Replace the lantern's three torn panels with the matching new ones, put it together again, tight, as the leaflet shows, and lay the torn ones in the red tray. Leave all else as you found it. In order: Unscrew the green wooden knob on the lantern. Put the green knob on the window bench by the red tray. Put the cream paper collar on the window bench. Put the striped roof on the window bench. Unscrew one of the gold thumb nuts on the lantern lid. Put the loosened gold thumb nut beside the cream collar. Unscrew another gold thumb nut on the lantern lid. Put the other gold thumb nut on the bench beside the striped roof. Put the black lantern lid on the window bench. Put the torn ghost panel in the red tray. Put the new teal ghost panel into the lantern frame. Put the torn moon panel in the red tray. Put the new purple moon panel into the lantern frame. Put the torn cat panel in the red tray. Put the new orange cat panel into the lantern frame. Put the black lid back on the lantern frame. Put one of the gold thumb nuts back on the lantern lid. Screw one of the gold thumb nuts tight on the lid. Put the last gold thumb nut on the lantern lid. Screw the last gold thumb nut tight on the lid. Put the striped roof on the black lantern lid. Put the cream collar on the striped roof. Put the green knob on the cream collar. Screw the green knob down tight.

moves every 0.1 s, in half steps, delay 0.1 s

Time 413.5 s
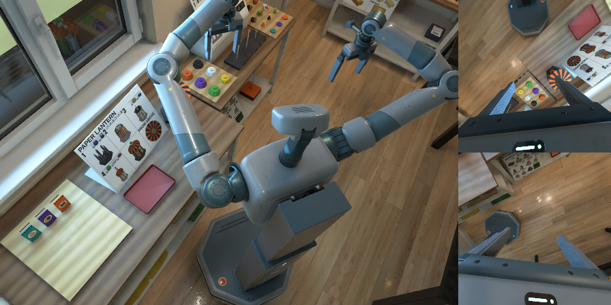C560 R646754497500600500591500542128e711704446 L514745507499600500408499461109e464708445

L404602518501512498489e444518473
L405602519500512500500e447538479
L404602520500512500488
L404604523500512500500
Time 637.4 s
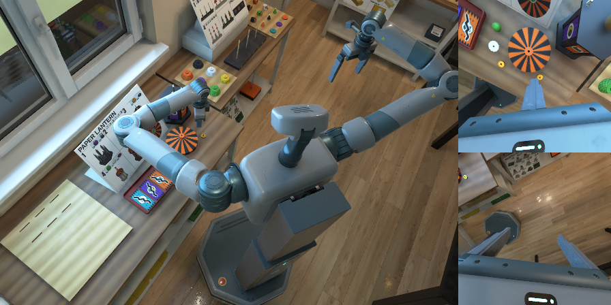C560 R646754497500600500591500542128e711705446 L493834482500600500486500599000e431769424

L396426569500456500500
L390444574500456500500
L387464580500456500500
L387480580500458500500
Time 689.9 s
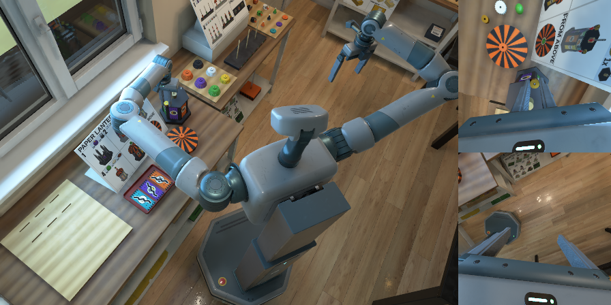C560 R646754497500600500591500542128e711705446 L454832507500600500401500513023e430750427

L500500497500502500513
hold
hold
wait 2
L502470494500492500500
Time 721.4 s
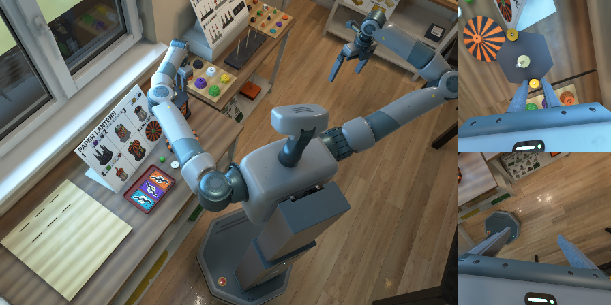C560 R646754497500600500591500542128e711705446 L470832534500600500430500571035e459754450

hold
hold
L500498497500524500500
L500500497500564500500
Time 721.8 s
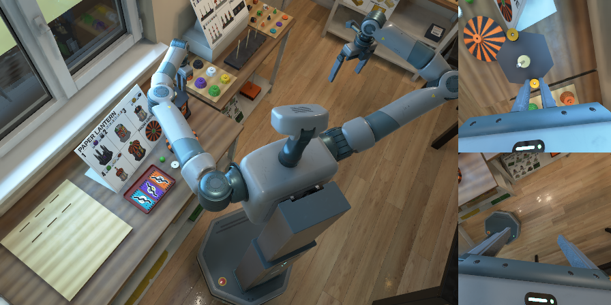C560 R646754497500600500591500542128e711705446 L470832534500600500430500571023e459754450

L500500497500604500500
L500500497500628500500
L500498497500636500500
L500498497500638500500
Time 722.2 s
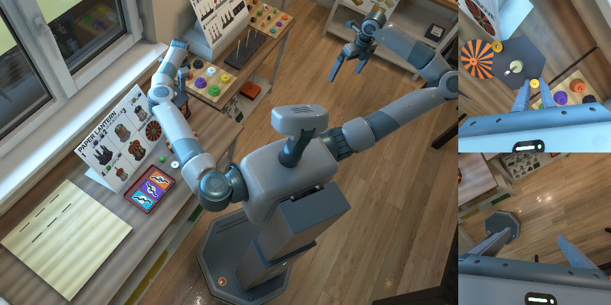C560 R646754497500600500591500542128e711705446 L470832534500600500468500595023e459754450

L500500497500640500500
L500500497500640500500
L500500497500640500500
L498500499500640500500
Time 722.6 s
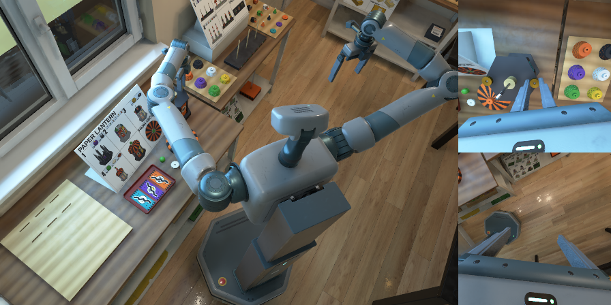C560 R646754497500600500591500542128e711705446 L470832534500600500544500590023e459754450

L498500499500642500500
L498500499498642499500
L501500498500642500500
L501500498501640498500
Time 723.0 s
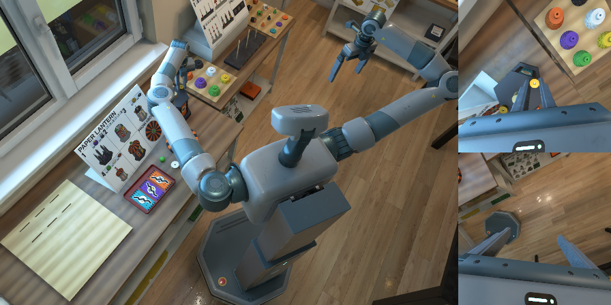C560 R646754497500600500591500542128e711705446 L470832534500600499594501533023e459754450

L501500498501640498500
L501500498501640498500
L503500500501640498500
L503500500500640500500
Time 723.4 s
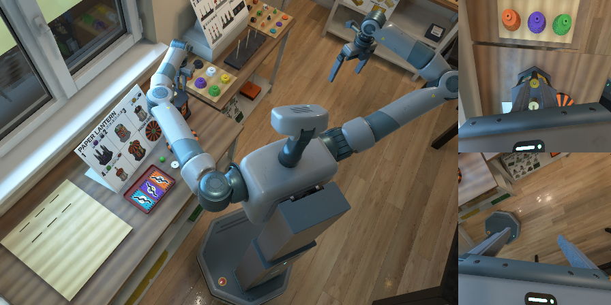C560 R646754497500600500591500542128e711705446 L470832534499600500590500457023e459754449

L503502500500642500500
L503502500500642500500
L503502500498642499500
L504502498498640499500
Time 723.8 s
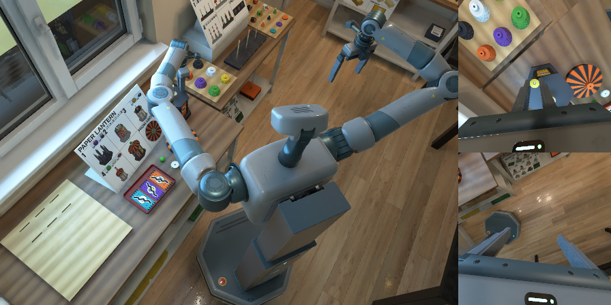C560 R646754497500600500591500542128e711705446 L470832534499600500533500406023e459755450

L504502498500640497500
L503502497500640497500
L503502497501642498500
L503502497500642500500
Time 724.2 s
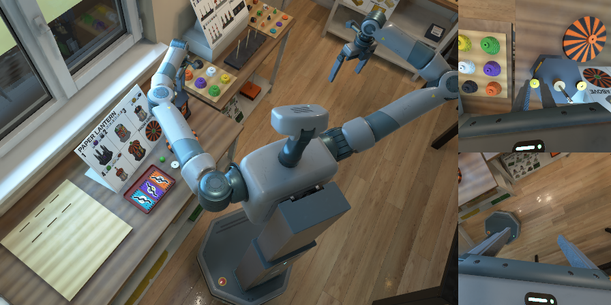C560 R646754497500600500591500542128e711705446 L470832534500600500458500409024e459755450

L503502497500642500500
L503502497500642500500
L501502498500620500500
L501500498501578498500
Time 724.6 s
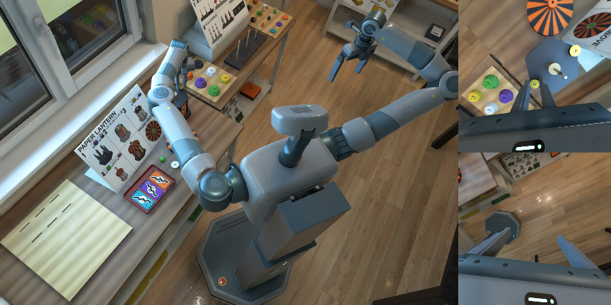C560 R646754497500600500591500542128e711705446 L470832534500600500406500465024e459755450

hold
L503500497
hold
hold
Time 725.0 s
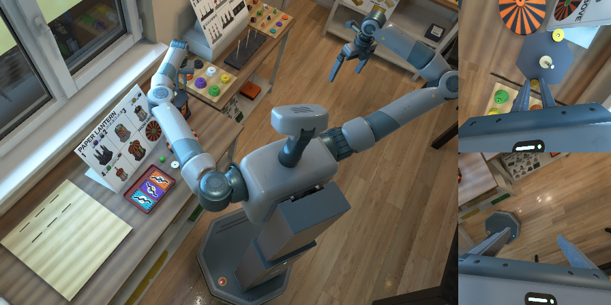C560 R646754497500600500591500542128e711705446 L470832534500600500400500498024e459755450

L503500497500502500514
L503500497500502500512
hold
L498496496500500500500
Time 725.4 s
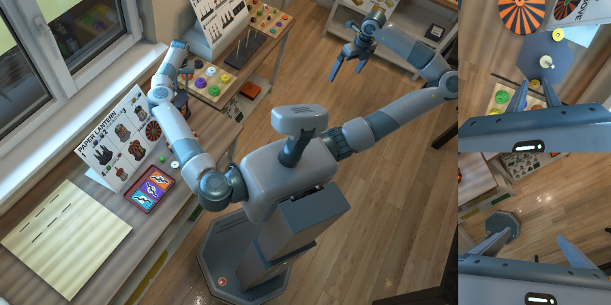C560 R646754497500600500591500542128e711705446 L470832534500600500400500499036e459755450

hold
hold
hold
L500466497500488500500
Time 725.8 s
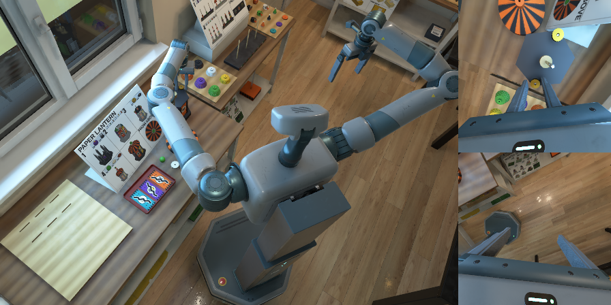C560 R646754497500600500591500542128e711705446 L470832534500600500400500499036e459755450

L500430497500478500500
L500394497500472500500
L502378491500476500504
L502382473500492500500
